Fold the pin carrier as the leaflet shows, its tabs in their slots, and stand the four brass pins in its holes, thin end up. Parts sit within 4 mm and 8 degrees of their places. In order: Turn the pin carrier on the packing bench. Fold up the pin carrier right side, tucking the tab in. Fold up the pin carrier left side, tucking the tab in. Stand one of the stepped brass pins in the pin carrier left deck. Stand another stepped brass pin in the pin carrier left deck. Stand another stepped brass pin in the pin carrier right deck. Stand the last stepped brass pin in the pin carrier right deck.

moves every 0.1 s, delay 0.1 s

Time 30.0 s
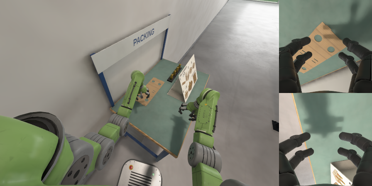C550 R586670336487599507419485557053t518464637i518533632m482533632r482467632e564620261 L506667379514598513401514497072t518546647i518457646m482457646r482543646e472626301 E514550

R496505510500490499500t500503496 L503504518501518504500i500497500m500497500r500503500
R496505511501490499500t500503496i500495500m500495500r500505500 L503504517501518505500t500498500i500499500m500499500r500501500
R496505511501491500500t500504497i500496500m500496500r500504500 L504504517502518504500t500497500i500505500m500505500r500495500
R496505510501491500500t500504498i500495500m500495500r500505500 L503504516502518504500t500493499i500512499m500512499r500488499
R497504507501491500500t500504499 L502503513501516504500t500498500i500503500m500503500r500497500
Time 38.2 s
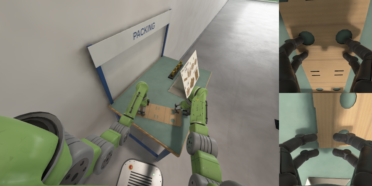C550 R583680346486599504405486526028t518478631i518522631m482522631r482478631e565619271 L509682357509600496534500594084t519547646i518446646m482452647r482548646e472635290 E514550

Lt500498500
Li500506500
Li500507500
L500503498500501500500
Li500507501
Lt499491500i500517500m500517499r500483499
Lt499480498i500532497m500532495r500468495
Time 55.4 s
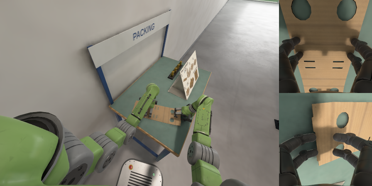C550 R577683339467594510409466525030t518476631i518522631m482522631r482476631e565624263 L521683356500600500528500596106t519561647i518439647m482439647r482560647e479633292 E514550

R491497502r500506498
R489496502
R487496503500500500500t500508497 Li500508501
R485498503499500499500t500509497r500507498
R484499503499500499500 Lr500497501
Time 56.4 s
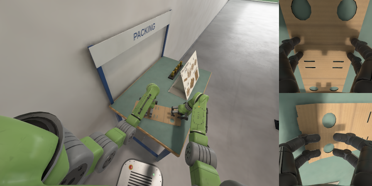C550 R572679340471595508408470525025t518481629i518522631m482522631r482481630e563624263 L521683355501600500528500596106t519561647i518439646m482439647r482560647e479633292 E514550

R510500498
R512502497500500498500 L497514496
R512504497499500496500
R511508497498500494500 Li500508502
R509511498498500493500 Lm500501501
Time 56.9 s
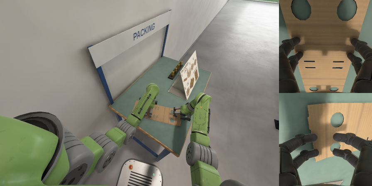C550 R578680339474596508407473525028t518478631i518522631m482522631r482478630e564624263 L521683355501600500528500596106t519561647i518439646m482439647r482560646e479633292 E514550

R505507499499500495500
hold
Lr500499502
hold
hold
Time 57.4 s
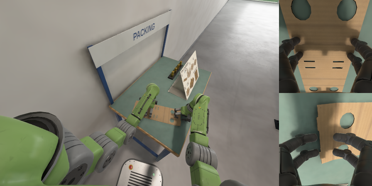C550 R580683338480598506406479526028t518478631i518522631m482522631r482478630e564624263 L521683355500600500528500596106t519561647i518439646m482439647r482560646e479633292 E514550

hold
R500502501 Li500508502
hold
hold
Lr500499500
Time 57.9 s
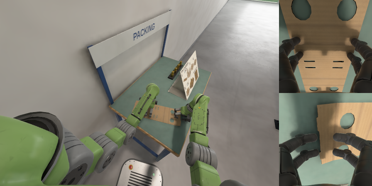C550 R580683338480598506406479526028t518478631i518522631m482522631r482478630e564624263 L521683355501600500528500596106t519561647i518439647m482439647r482560647e479633292 E514550

hold
hold
R499508501498500496500 Lr500500501
R498514501498500493500 Lr500500501
R496511501
R494505502500500500500 Lm500500501
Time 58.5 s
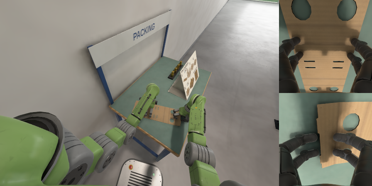C550 R579687338486599504405485526028t518478631i518522631m482522631r482478630e562625263 L521683355500600500528500596106t519561647i518439647m482439647r482560647e479633292 E514550

R494500502502500506500
R496497501503500511500
R497495501503500511500t500501500
R496493501502500508500
R494494502500500503500r500502500
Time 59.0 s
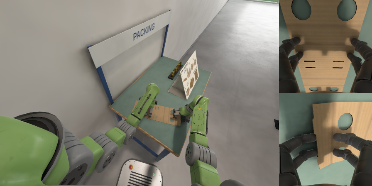C550 R577685339473596508408471525030t518476631i518522631m482522631r482476631e564625263 L521683355500600500528500596106t519561647i518439647m482439647r482560647e479633292 E514550

R492496502499500498500t500502499
R492499503498500492500
R492503503497500488500 Lr500501500
R493507502496501485500
R495509501495501484500 Lm500499500
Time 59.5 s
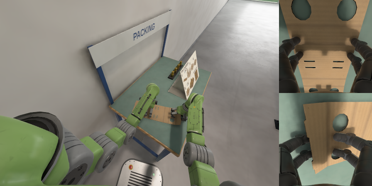C550 R574686340488599504404488527028t518478630i518522631m482523631r482478631e560625263 L521683355500600500528500596106t519561647i518439647m482439647r482560647e479632292 E514550

R497509501495500483500
R496508501495500483500
R495505502496500485500r500501499
R494503502496500488500i500503502 Lm500499500
R492503502496500489500i500504504m500504503
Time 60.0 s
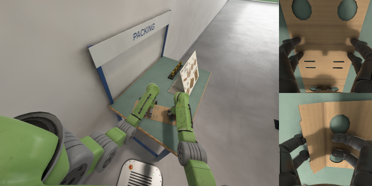C550 R573687340516599497405516527027t518475632i518519628m482519628r482475632e554625267 L521683356500600500528500596105t519561647i518440647m482440647r482561646e479632293 E514550

R490502503497500491500i500506505m500505504r500503498
R488502503497500493500t500504498i500508505m500507504r500504497 Lm500498500r500500501
R487503503498500495500i500509504m500507504r500505497 Li500507501
R487504503t500505498i500509504
R487504503499500501500i500509504m500507503r500505498
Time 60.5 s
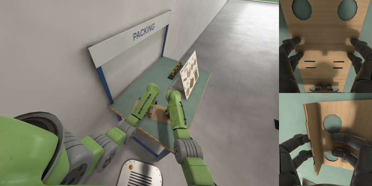C550 R569686342526596494407526526028t518476631i518520630m482521630r482475631e551624269 L521683356500600500528500596105t519561647i518440647m482440647r482561646e479633293 E514550

R487504503500500505500t500505498i500509504m500507503r500506498 Li500506502m500497500
R487504503501500509500t500506498i500509504
R488505503503500513500r500506498
R490505502504500515500t500506498 Lr500500501
R494505501503500515500m500502501r500500501
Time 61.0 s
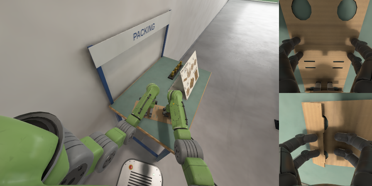C550 R563686343508600499404508527030t518480629i518526632m482526632r482481629e553625267 L521683355500600500528500596106t519561647i518439647m482439647r482561647e479633292 E514550

R497505500503500513500t500502500i500503501r500497502
R499504500502500509500t500500501i500502501m500499500r500496502
Rt500498501i500501500m500497499r500496502 Lm500497500
R500498499499500499500t500497502i500496498m500496498
R501491499498500495500t500493502i500498498m500499498r500492503 Lr500501500
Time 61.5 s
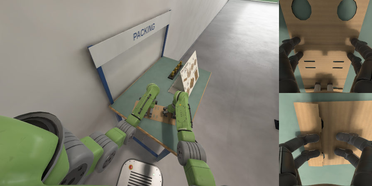C550 R562686343497600501404496526031t518481629i518527633m482525632r482479629e555626266 L521683355500600500528500596106t519561647i518439647m482439647r482560647e479633292 E514550

R502484500t500493502i500498498r500492503e498490501 Lr500501500e497506495
R502481500t500493501i500500499m500502499r500495501
R503479499501500503500t500492501i500503499m500504500r500497499
R504479499501500505500t500494501
R503488500t500498500 Lr500502500
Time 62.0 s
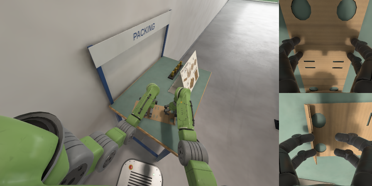C550 R564676342496600502404496526042t518469631i518527631m482527631r482472631e555621266 L521683355500600500528500596106t519561647i518439647m482439647r482560647e479633292 E514550

R501496501500500501500t500502499 Li500507501
hold
hold
hold
Lr500502500
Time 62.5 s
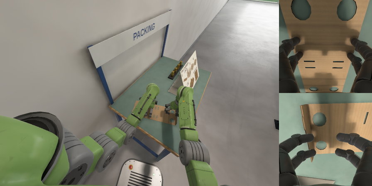C550 R564674342496600502404495526041t518471631i518528630m482528631r482471631e556621266 L521683355501600500528500596106t519561647i518439646m482439647r482560646e479633292 E514550

Rt500499500i500501500m500502500r500499500
R500500500500500501500
R501499500 Li500508502
R503498500500501502500t500497501i500504501m500503501r500497501 Lm500498500
R504497499500501503500t500499500i500501500m500501500r500499500 Lr500503501
R505496499501500504500t500496504i500506505m500506505r500494505
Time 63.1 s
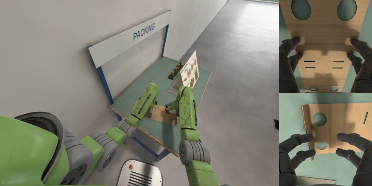C550 R565674342493600502404493527045t518469631i518531631m482531631r482470631e557620266 L521683355500600500528500596106t519561647i518439646m482439646r482560646e479633292 E514550

R505496499501500504500t500497503i500502500m500502500r500498500
R505497499501500503500t500495506i500507507m500507507r500493507
R505499499500500503500t500496505i500502502m500502502r500498502 Lr500503500
R505501499t500495506i500506508m500506508r500494508
R505504500500500501500t500496505i500502503m500502503r500498503
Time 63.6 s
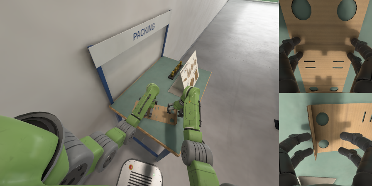C550 R568672341487599503405486527057t518463638i518537636m482537637r482463636e559620265 L521683355500600500528500596106t519561647i518439646m482439647r482560647e479633292 E514550

R504507500t500496504i500504506m500504506r500496506
R503507500t500496505i500502504m500502504r500498504
R501509500i500504506m500504506r500496506
R498511501t500498501i500502502m500502502r500498502 Lm500497500r500503499
R496512502t500497502i500504503m500503503r500496503
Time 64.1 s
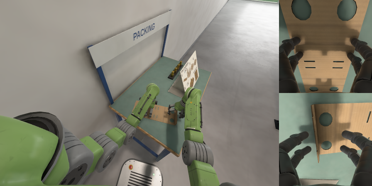C550 R569676341486599503405486527070t518457645i518543644m482543645r482457644e559622265 L521683355500600500528500596106t519561647i518439646m482439647r482561647e479633292 E514550

R495512502t500493502i500507502m500507502r500493502
R494512501
R493509502
R492506500501495500500m500502500 Li500508502
R492503497501487499500
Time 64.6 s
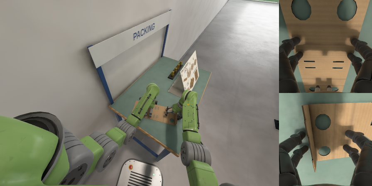C550 R566682342486599503404486526083t518450647i518550647m482550647r482450647e558624264 L521683355500600500528500596106t519561647i518439646m482439646r482561646e479633292 E514550

R493502496501486499500 Lr500504500
R495502497502491500500r500501500
R497501498507496499500
R498501497513499497500r500503500
R497501498515501496500 Lr500504501
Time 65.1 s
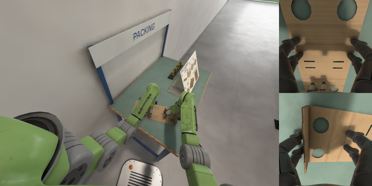C550 R563682340489599510401488509084t519450647i518550647m482550647r482448647e555627257 L521683355500600500528500596106t519561647i518439646m482439647r482561646e479633292 E514550

R497501499513502497500r500504500
R498501500512502498500
R498502500511502498500r500505500 Li500507502
R497501502510507500500
R497500506509513503500t500501499r500505500
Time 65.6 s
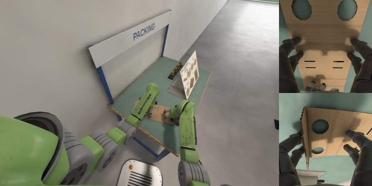C550 R563681340496595532401492511085t518449647i518550647m482550647r482448646e552633244 L521683356500600500528500596105t519561647i518440647m482440647r482561647e479633292 E514550

R497498507505513505500r500505500 Lm500496500
R497496506501509506500
R496492504500501503500t500502500r500505500 Li500506502r500503499
R493489501499494499500r500506501
R489488500498490497500t500504501
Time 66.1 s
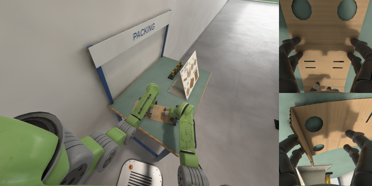C550 R561678342496592538404486523086t519447646i518550647m482550647r482448646e552633244 L521683355500600500528500596106t519561647i518439647m482439647r482561647e479633292 E514550

R487488500497489498500t500505501 Lm500498500
R485489501496488499500r500508501
R483491502494488499500i500498500m500498500r500506501
R482492503492489500500t500510501i500492500m500492500r500512501
R482494504491490501500t500510500i500490500m500490500r500513501e500486519 Le497507493
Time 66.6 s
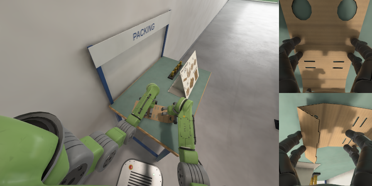C550 R555672341494595530400492504086t519447646i518549647m482550647r482445646e551629250 L521683356500600500528500596105t519561647i518440647m482439647r482561646e479633293 E514550

R483497504491491502500t500510500i500490500m500490500r500514501
R484499504490493503500t500508499i500492499m500493499r500512500 Lm500498499
R485499504490494503500t500504500i500497500m500497500r500508500
R486501504490496503500t500496500i500509500m500508500r500499500 Li500506501
R491501503493498503500t500491500i500512500m500512500r500494500 Lm500501500
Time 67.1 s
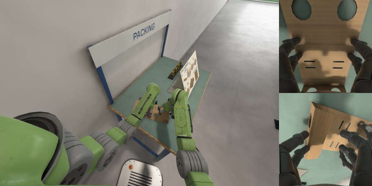C550 R548670342489598515401490492063t519458646i518538646m482539646r482455647e551623258 L521683355500600500528500596105t519561647i518439647m482438646r482561646e480633292 E514550

Ri500511500r500493500
R499501501t500496500r500494500 Lr500503501
Rm500502500 Lm500502501
Rr500496500 Li500505502m500502501
Lm500503501
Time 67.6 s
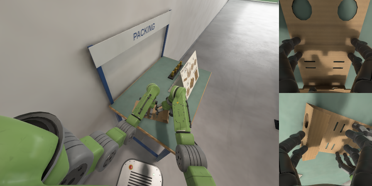C550 R546669343486599509401487492084t519450646i518550647m482550647r482449646e551621262 L521683355500600500528500596105t519561647i518440646m482438646r482562647e480633292 E514550

Lr500502500
R502502502499501501500
R504501502498503501500r500499501
R507500503498507502500 Li500504502m500504501
R511498504497512502500r500501501
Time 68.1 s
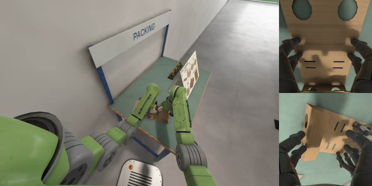C550 R547669343486599508401486495084t519450647i518550647m482550647r482447646e552621263 L521683355500600500528500596105t519561647i518440646m482438646r482561647e480633292 E514550

R513497505496515503500r500502501 Lr500501500
R514496506495516503500
R516497504495515502500r500503500 Lm500505501
R518500501497511501500r500503500 Li500504502
R520504498498507499500
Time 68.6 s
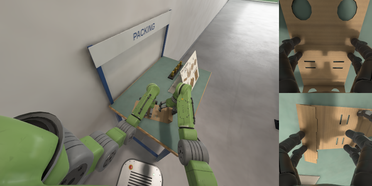C550 R554667344484599505404483523084t519450647i518550647m482550647r482449647e555619267 L521683355500600500528500596106t519561647i518439646m482438646r482561647e479633292 E514550

R522508496r500501500 Lm500506501
R522514495500501500500
R517520496501500504500
R508522498502500506500
R496521502502500506500 Li500504502
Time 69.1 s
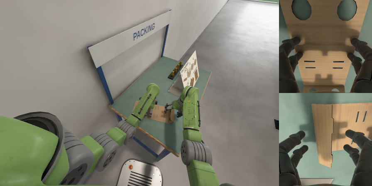C550 R564674342481598505406480527084t519450647i518550647m482550647r482450647e559623265 L521683355500600500528500596106t519561647i518439647m482439646r482561646e479633292 E514550

R486516504501500505500
R478509507501500505500 Lm500506501
R477503507502500504500
R481501505502500503500
R486501504501500503500 Lm500505501
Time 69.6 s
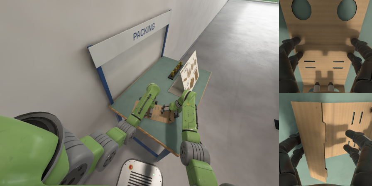C550 R555680345472596508408471526084t519450647i518550647m482550647r482449647e557625265 L521683355500600500528500596106t519561647i518439647m482440646r482561647e480633292 E514550

R489501503500500503500r500501500
R490502503500500503500
R492502503501500503500r500503500 Lm500504501
R493501502501500503500 Li500503502
R494501501t499504500r500506500
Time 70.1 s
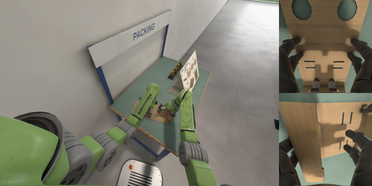C550 R551679346469595510409467526088t519446646i518550647m482550647r482446646e556626265 L521683356500600500528500596105t519561647i518440647m482440647r482561646e479633292 E514550

R494500501t499506501
R495498501r500508501 Li500503501m500503501
R495497502t500508501r500509501
R495496502t500509501r500510501
R494494502t500511501r500511501
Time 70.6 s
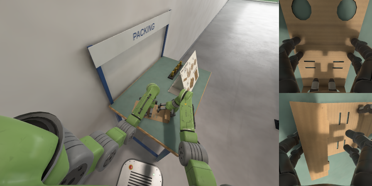C550 R549678347468594509409467526089t518445646i518550647m482550647r482445646e556625266 L521683356500600500528500596106t519561647i518439647m482440647r482561647e479633292 E514550

R493494502r500512501
R491494502t500512500r500513501
R490495503t500513500
R493497502r500514501 Li500503501m500502501
R501499499500499502500t500514500
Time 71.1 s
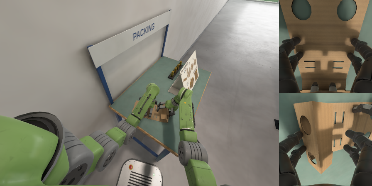C550 R548675347469594510409467526087t518446646i518550647m482550647r482447646e555624266 L520683356500600500528500596106t519561647i518439647m482440647r482561647e479633293 E514550

R508502498r500513501
R509507498r500511500
R506511498r500507500
R500512500t500503500r500504500
R494511502t500501500r500502500 Lm500501501
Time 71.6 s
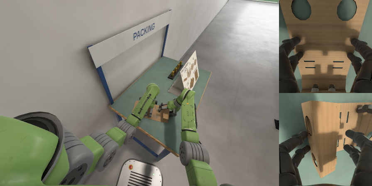C550 R552677346468594509409466526078t518456646i518550647m482550647r482456647e557625265 L521683355500600500528500596106t519561647i518439647m482440647r482561647e479633292 E514550

R489507503t500501500r500501500 Lr500502500
R486503503t500502501 Li500503500
R487499503r500505501
R488496503r500508501
R489495503
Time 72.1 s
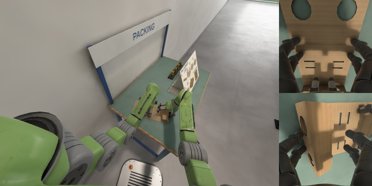C550 R549678347469594509409467526089t518445647i518550647m482550647r482445646e556626266 L520683356500600500528500596106t519561647i518439646m482440647r482561646e479633292 E514550

R488494503t500512501r500512501 Li500503501
R487494503500500504500t500514501r500514501 Lr500503500
R487494503t500516501r500516501 Lm500500501
R486496503501499505500t500518500r500517500
R486498503501499505500t500519500r500518500
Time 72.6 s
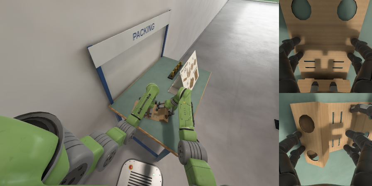C550 R546674348468594509410467526091t518443646i518550647m482550647r482444646e555624267 L520683356500600500528500596106t519561647i518439646m482440647r482561646e479633293 E514550

R486501503501499506500t500520500r500520501 Lr500502501
R487504503t500519500r500521501
Rt500520500r500522501 Lm500499501
Rr500522501
Rt500517500r500520501 Lm500497500
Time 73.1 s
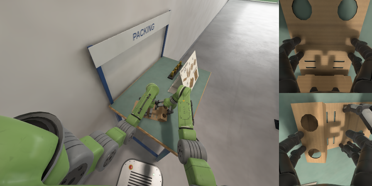C550 R544671349467594510410465526085t518449646i518550647m482550647r482447645e554624269 L520683356500600500528500596104t519561647i518440647m482441647r482562647e479633293 E514550

Li500501500r500499500
Rt500499501r500503502
R503508499t500489502i500501500m500501500r500493503 Li500501501m500497500
R512504497500500501500t500483502r500487503e504498496 Le497506494
R518498495499500499500t500478502r500482503e505494497 Le497507494
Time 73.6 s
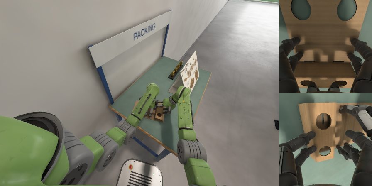C550 R543671349464593511411462525062t518472645i518550647m482551647r482471645e556623267 L522683355501600500528500596106t519561647i518439646m482440646r482561647e480633292 E514550

R522491494498500498500t500473502i500502500m500502500r500477502 Lm500497500
R519481495499498498500t500488500i500501500m500501500r500479500
R515473497502494499500t500493500i500504500m500503500r500487499
R512478496505486500500m500503500r500495499 Lr500501500
R514488496509476499500t500497500i500504500m500504500r500497499
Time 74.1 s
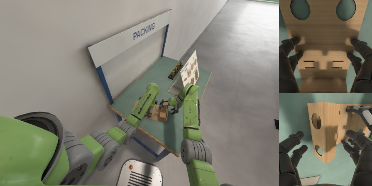C550 R553662345466594510408465519090t518446647i518553647m482553647r482446647e558618266 L521683355500600500528500596107t519561647i518438646m482439646r482560647e479633292 E514550

R515495496512470499500t500497500i500504500m500504500r500498500 Lm500498501
R516499496512469500500r500497500 Li500504501r500501500
R515500496513469499500t500497500i500504500m500504500r500496500
R515500496514469499500
R515500496514469499500t500497500i500503500m500504500r500497500 Lr500502501
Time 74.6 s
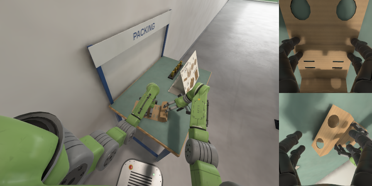C550 R561660343461592511414469460100t518442647i518558647m482558647r482442647e562616264 L521683355501600500528500596107t519561647i518438646m482439647r482560646e479633292 E514550

R516500496514468499500 Lm500498500
R515501496515468499500t500497500i500503500m500503500r500497500
R513502497515470499500 Li500504501
R509507498514472498500t500497500i500503500m500503500r500497500
R505514499513474498500e502501498
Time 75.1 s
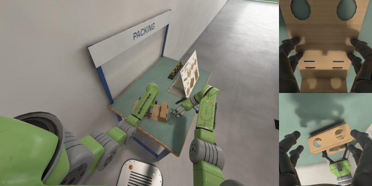C550 R569660341456589512453488413107t518438647i518561647m482562647r482438647e565615264 L521683355501600500528500596106t519561647i518439646m482439647r482561647e479633292 E514550

R501518499510482499500e501503497
R499517500505492500500 Li500505501
R499513500
hold
Lr500502500
